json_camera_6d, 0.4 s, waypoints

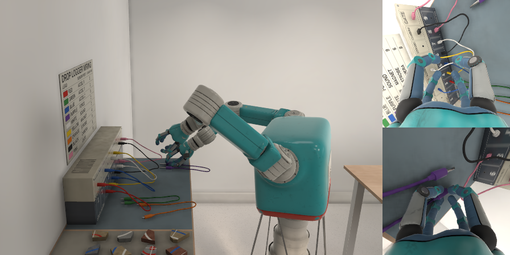R -101 157 1634, -79 58 21, -41 -74 53, 16, tips 0 -15 124, 13 0 123, 0 14 123, -16 0 124. L -114 70 1430, -72 51 47, 68 40 61, 34, tips 0 24 123, 23 0 123, 0 -23 123, -24 0 124. Base. Camera 650, 2 -96 -29
{"right": {"position": [-0.101, 0.157, 1.634], "rotation": [-0.460, -0.332, -0.824, -0.410, -0.743, 0.529], "gripper": 0.016, "thumb": [0.000, -0.015, 0.124], "index": [0.013, 0.000, 0.123], "middle": [0.000, 0.014, 0.123], "ring": [-0.016, 0.000, 0.124]}, "left": {"position": [-0.114, 0.070, 1.430], "rotation": [-0.120, -0.762, 0.636, 0.685, 0.400, 0.609], "gripper": 0.034, "thumb": [0.000, 0.024, 0.123], "index": [0.023, 0.000, 0.123], "middle": [0.000, -0.023, 0.123], "ring": [-0.024, 0.000, 0.124]}, "base": [0.000, 0.000, 0.000]}

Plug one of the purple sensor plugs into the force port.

{"right": {"position": [-0.102, 0.166, 1.638], "rotation": [-0.468, -0.328, -0.821, -0.415, -0.739, 0.531], "gripper": 0.000, "thumb": [0.000, 0.015, 0.097], "index": [-0.026, 0.000, 0.085], "middle": [0.000, -0.026, 0.084], "ring": [0.026, 0.000, 0.082]}, "left": {"position": [-0.115, 0.071, 1.431], "rotation": [-0.121, -0.762, 0.637, 0.686, 0.400, 0.608], "gripper": 0.034, "thumb": [0.000, 0.024, 0.123], "index": [0.023, 0.000, 0.123], "middle": [0.000, -0.023, 0.123], "ring": [-0.024, 0.000, 0.124]}, "base": [0.000, 0.000, 0.000]}
